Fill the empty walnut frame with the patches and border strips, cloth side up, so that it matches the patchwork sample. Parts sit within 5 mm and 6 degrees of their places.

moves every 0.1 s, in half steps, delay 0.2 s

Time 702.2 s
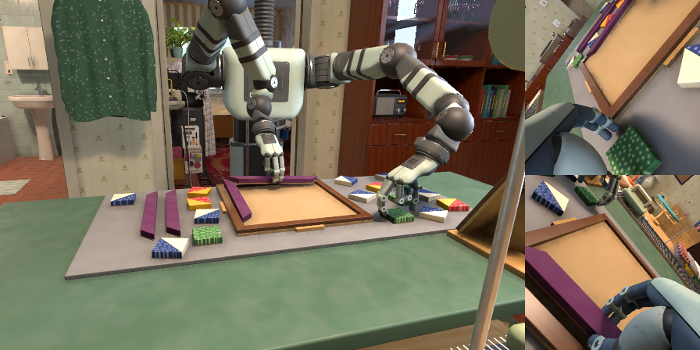C516 R507562467502600498527498404020t514525604i520557605m505557605r491536547e476454480 L573566420500600500596500528060t512497605i520425605m505424605r492466555e587489486

hold
hold
R491516504502500503500
hold
hold
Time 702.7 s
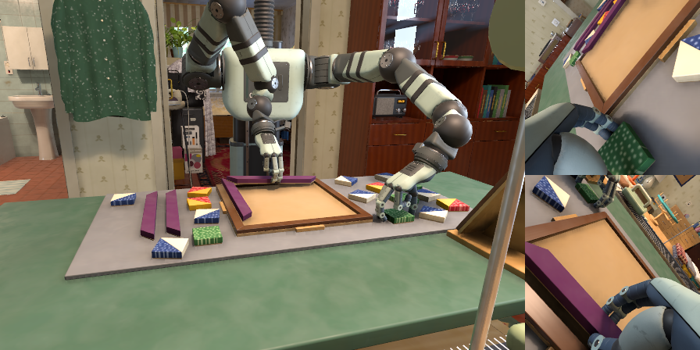C516 R506562467499600497527497404020t514526603i520558605m506558605r491537547e477456480 L572567420500600500596500528060t512497605i520425605m505424605r492466555e587490486

R492508506
R492502506
R496506505499502496500 Lm500501500
R502512506498504489500
R503520508499504491500e508522487
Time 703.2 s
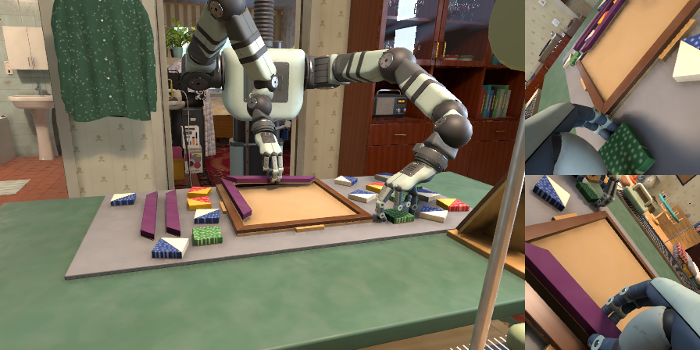C516 R506562467500600497527497404020t514525604i520557605m506557605r491537547e476455480 L572567420500600500596500528060t512497605i520425605m505424605r492466555e587490486

R500526507e501530480
R490526507502500499500e493528478
R482526510e492524481 Lm500499500
R478524510e495520486
R478524510502500503500
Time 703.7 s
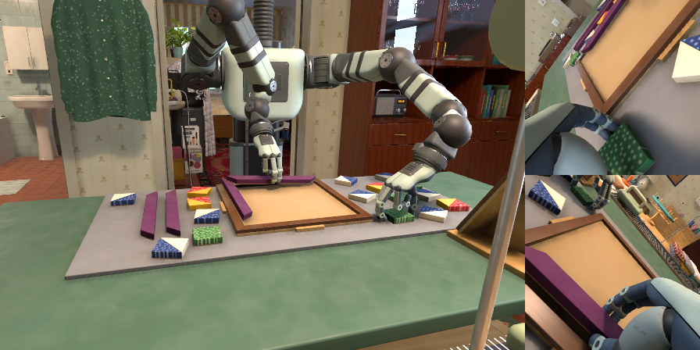C516 R506563467505600496526494403020t514526603i520559605m506558605r491537547e475459477 L573567420500600500596500528060t512497605i520425605m505425605r492466555e587490486

R482524510500500507500
R484524508501500509500 Lt501498500i500502500m500502500
Lt501492500i500505500m500505500r500500498
R493516505502500503500 Lt500500499i500499500m500500501r500500501
Lt500502500i500498500m500498500r500500501
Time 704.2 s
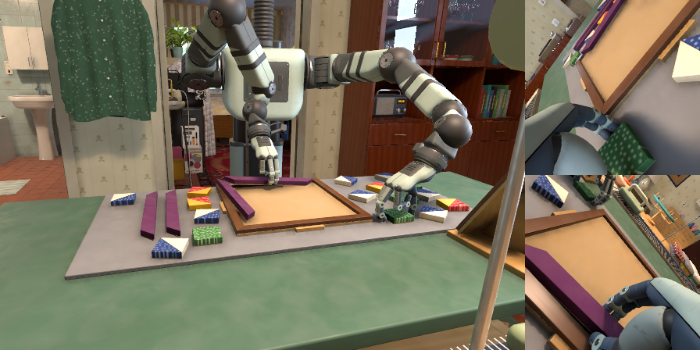C516 R504564468502600495526495404020t514527603i521559606m506559605r491537547e477460477 L572567420500600500596500528056t513495605i520426605m505426605r492466555e587490486

R493516505501500502500
hold
Rt500509497i499492498m499492498 Lt500499500i500502500m500502500
Rt500503499i500497499m500497499 Lt500495500i500506500m500506500
Rt500499500i500501500m500501500 Lt500491500i500509500m500509500
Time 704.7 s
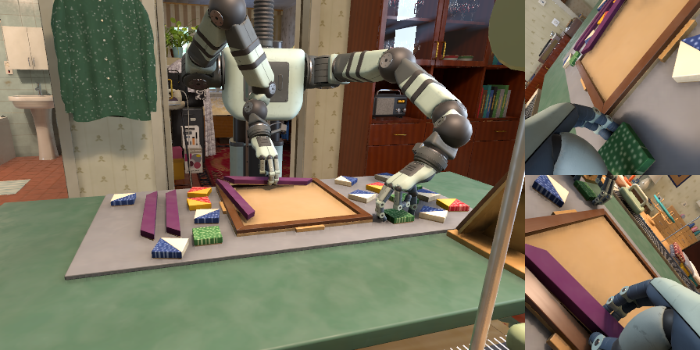C516 R504564468502600495526495404020t514527603i521559606m506559605r491537547e477460477 L572567420500600500596500528059t512496605i520425605m505424605r492466556e587490486

R493516505 Lt500490500i500505500m500510500
Rt499498501i500501500 Lt500497500i500505500m500505500
Rt499497501m500500499 Li500502500m500501500
Rt499494502i500502500m500502500 Lt500492499i500505500m500504499r500500498
Rt498493502m500502500 Lt501484498i499507499m500506498
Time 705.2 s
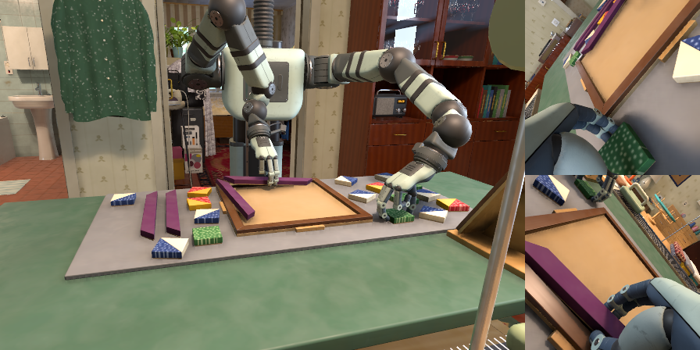C516 R504564469502600496526495404022t515528602i521562606m506562605r491537547e477460477 L572567420500600500596500528047t513492605i520432605m505432606r492466556e587490486

Rt498491502i499502500m500502500 L498498501t501483498i499508499m500507498r500500497
R497510502 L498480501t501482497i499510499m500510498
R497504502t497489503m500499500 L495464503t501482497r500500498
R498494504t497489503i500499500 L481464508r500500498
R494484502498498501500t497489503 L462476516r500500498
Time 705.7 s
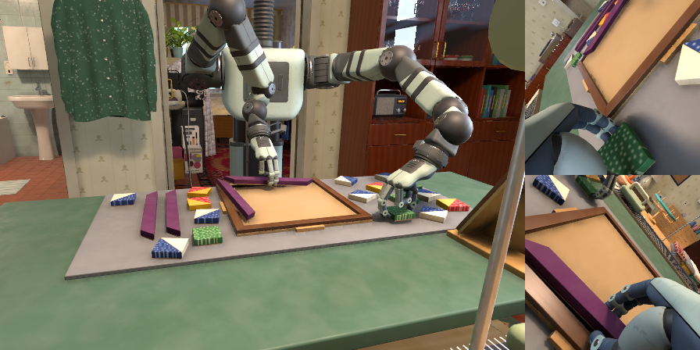C516 R504564468502600496526496404026t515526602i520564606m506564605r491537547e477460477 L572564420500600500596500528045t513490605i520433605m506433605r492466552e587487486

R484476484498490501500t499495501m500499500 L439486527500502500500
R469474465501480502500t500501499r500499501 L419492538r500500498
R448482456504472502500t500502499r500499504 L421498537
R432492457503464501500t500501500m499500500r500499504e294518471 L431500530
R425496461501462502500t500499500r500499505e285538494 L440500529r500499498
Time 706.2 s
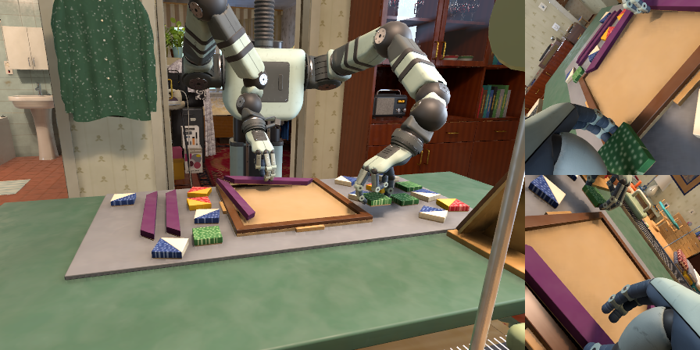C516 R498559463500600498538498408033t513518604i520563606m506563605r491536548e456455473 L557560426500600500596500527045t513490604i520433605m506433605r492466550e580472486

R419498466499458503500r500499504 L438500530
R415498471501456502500 L435500532
R410500472501454502500 L433500533500502500500
R399500469499448503500t499499500i500499500r500499501 L424500537r500499499
R387502468498440501500 L414502541
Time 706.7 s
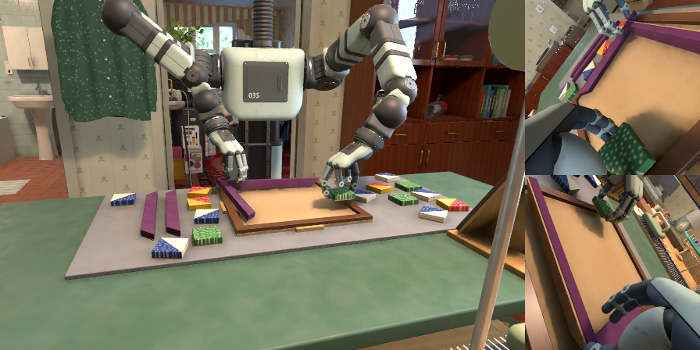C516 R477558454500600500570500428034t513517604i520563606m505563605r491534554e405466481 L540560434500600500596500527045t513490604i520433605m506433605r492465548e571464486

R379502469500436500500r500500501e420540574 L410502542
R378504470500436500500 L410500542
R380502473501436502500 L410502542e453484503
R381502475499436503500 L411502544500502500500
R382504476499436503500 L411502544
